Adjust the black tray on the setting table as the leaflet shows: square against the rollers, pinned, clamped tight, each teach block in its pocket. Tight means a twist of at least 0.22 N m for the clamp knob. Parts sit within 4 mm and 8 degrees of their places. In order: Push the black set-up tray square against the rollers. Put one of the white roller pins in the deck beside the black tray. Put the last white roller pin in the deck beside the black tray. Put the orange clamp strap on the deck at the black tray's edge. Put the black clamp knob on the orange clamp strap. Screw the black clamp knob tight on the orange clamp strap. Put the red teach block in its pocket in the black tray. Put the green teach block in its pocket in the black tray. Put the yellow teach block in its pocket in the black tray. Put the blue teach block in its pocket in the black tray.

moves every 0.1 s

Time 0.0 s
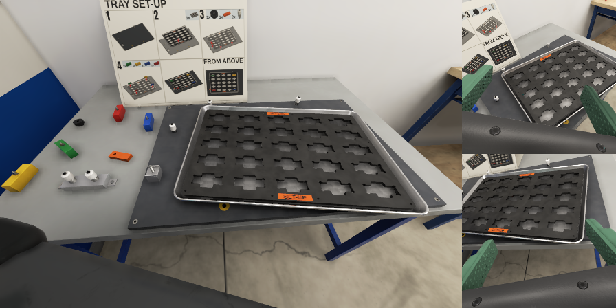C547 R607548263473543586596504528110e622594183 L452495291557536574571524434110e357516239

R500500500500500500460 L500500500500500500460
R501502503500500500460 L499506503499500499460
R502505508499501500460 L496515508497500498460
R504510517498501500460 L491524518494500496500
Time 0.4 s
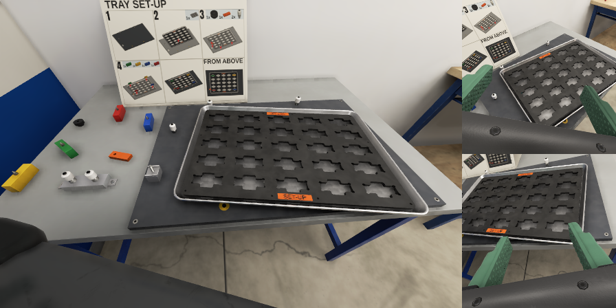C547 R608550266474544586596504528064e622594183 L451499294558537573571520433110e356520241

R506515525497501499465 L485530529493500495500
R507519530496502499500 L482533536492500495500
R508521532496503499500 L481535537492499495460
R509520533496503499500 L483536535492499495460
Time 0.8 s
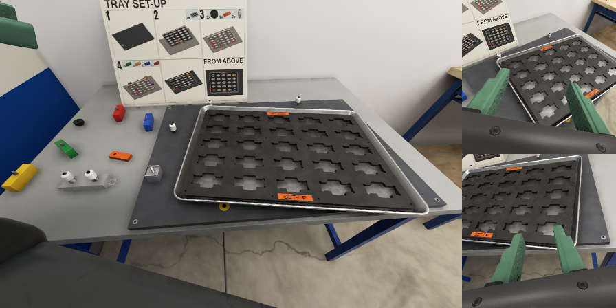C547 R610557277476548584597504525036e625591184 L444512307561540568572508431071e355542257

R509520533495503499500 L485538535491498495465
R509519533495504499500 L489540534490497495500
R508519533495504499500 L494543532490496496500
R508518533494504499500 L498545530490495498500
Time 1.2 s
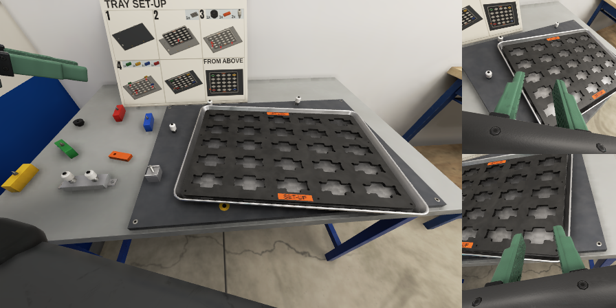C547 R614566292480555581598505521036e630583187 L440529322562545564574493433036e360563265

R509517534493505498500e517470516 L502544530489493499500
R508515530494505498500e515469516 L506539527490493500500
R507513525495504499500e512471513 L509532523492494501500e493475497
R507512522496503499500e509478515 L509528521493494502500e497476503
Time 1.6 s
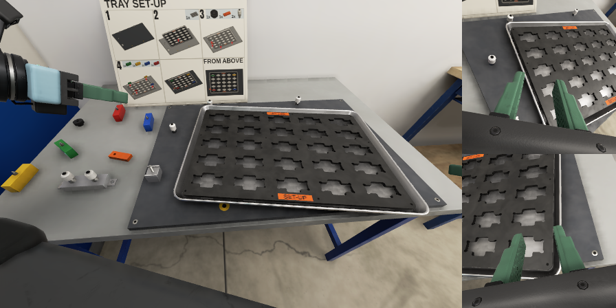C547 R617573306486564576599505514036e637569194 L442548335555556562581483444036e359562264

R508510520496503499500e504494520 L509524520493493503500e507495518
R507511520495504499500e499509526 L512523520494492503500e517512530
R505511520495504500500e496516529 L513522520494492504500
R505511521495503500500 L514523520493492505500
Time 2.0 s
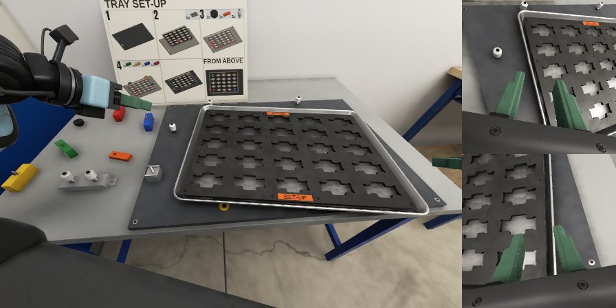C547 R619578314490568572599505510036e637571205 L446558343546564562587482454036e366564275

R506514526494504499500 L518526524492490506500
R508516531492505499500 L522528529491488508500
R508517533491505499500 L524529530491487509500
R508517533492505499500 L524530530491486509500
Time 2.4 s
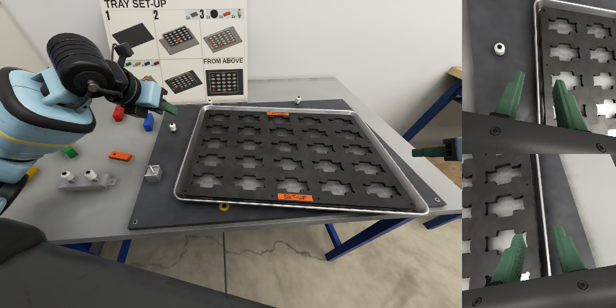C547 R622585329496578563600504503036e633575222 L457571356525578558596489474036e384571293

R507517533492505498500 L522530530491487509500
R506516532491505498500 L520531529492488509500
R506515530492505499500 L516535525493490507500
R506513525494504499500 L510536518495493505500
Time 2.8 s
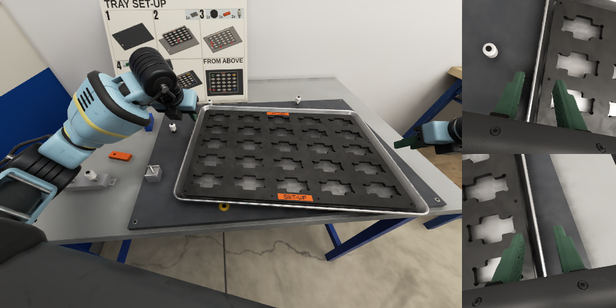C547 R625592343501585553600501495036e626575240 L465586368506586550600499491036e402573304

R504509517495503499500 L504530509
R502505510497502499500 L501521502500499500500
L499511500
hold
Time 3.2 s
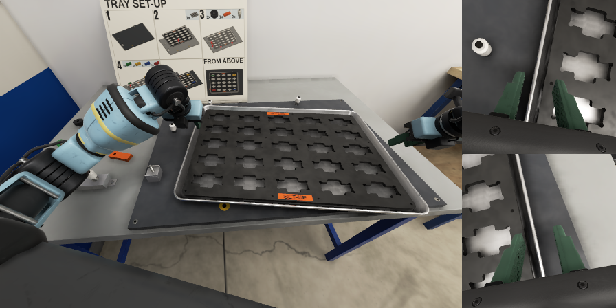C547 R626593347503587550600500493036e623574247 L465594370504587550600500493036e405577303

hold
hold
R498504501 L499504499
R496509502 L498509498
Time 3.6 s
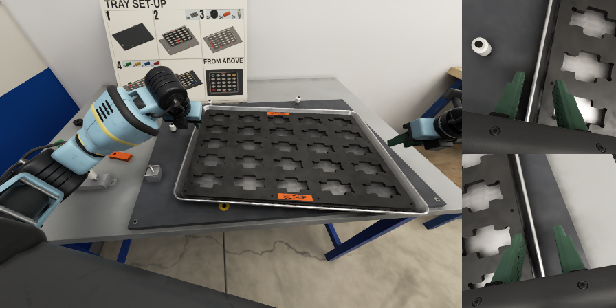C547 R625595348503587550600500493036e623574247 L465595370504587550600500493036e404577303

R495515503 L497515498
R496518503 L498518499
R497516501500501500500 L499515499
R499511500 L500510500
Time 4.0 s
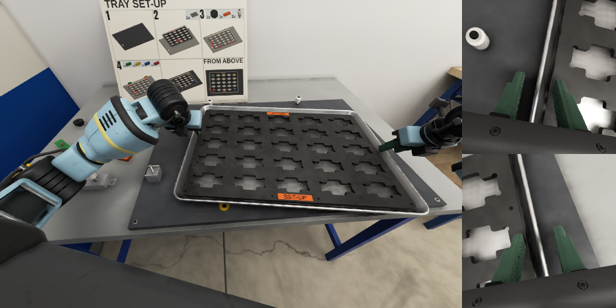C547 R624601348504587550600500492036e622577247 L464601369504587550600500493036e403580301

R500505500 L500505500
R500502500
L500500500
R500500500500500500495 L500500500500500500495
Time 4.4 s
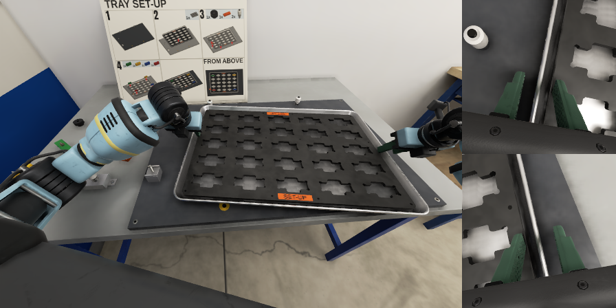C547 R624602348504587550600500492034e622578247 L464602369504587550600500493036e402580301

hold
R500500500500500500495 L500500500500500500495
L500500500500500500495
R500500500500500500495 L500500500500500500495
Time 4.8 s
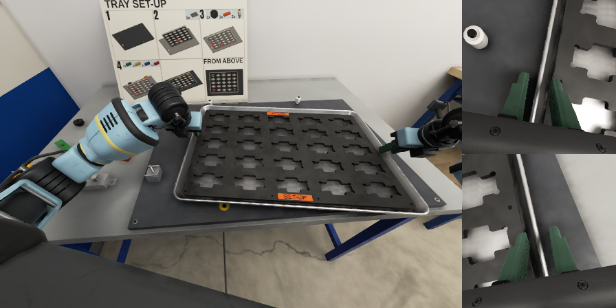C547 R624602348504587550600500492021e622577247 L464602369504587550600500493024e402580301

L500500500500500500495
R500500500500500500495 L500500500500500500495
L500500500500500500495
R500500500500500500495 L500500500500500500495
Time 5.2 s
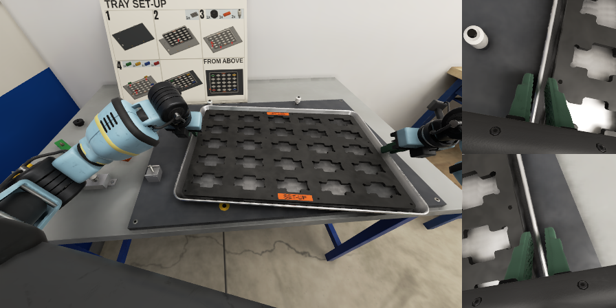C547 R624602348504587550600500492016e622578247 L464602369504587550600500493016e402580301

L500500500500500500495
R502501499500500500497 L500500500500500501496
L499500500500500501497
R503502499499500499497 L499501500500500500497
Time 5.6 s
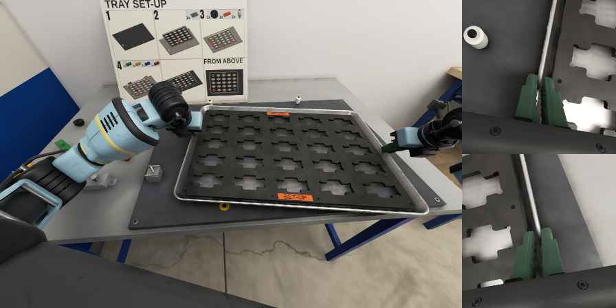C547 R623602349503586550600501493007e622578247 L465602369504586550600500492007e403580301

L499501501500500500497
hold
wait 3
R500502505500499500500 L496501499500498501500
R497502511500498500500 L492500498500497501500
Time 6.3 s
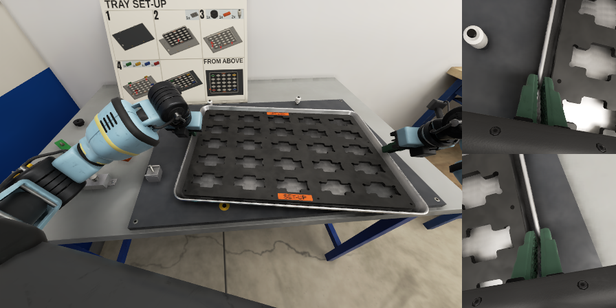C547 R623602349503587550600501494007e621577247 L464602369504586550600500493006e402580301

R494501517500497500500 L488500497499496500500
R492501520500497499500 L486499497499496500500
R489501520500496499500 L483499498500496501500
R486501521501496500500 L481499499501495501500
